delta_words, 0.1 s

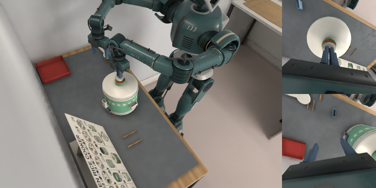R -194 818 908, -1 100 -1, 90 0 -44, 71. L -72 790 724, 0 100 0, 66 0 -75, 5. Base. Camera 1046, 4 79 61, 100 -5 0

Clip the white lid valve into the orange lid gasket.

R right 0 tipaway 0 L down 8 close 4 B500500500
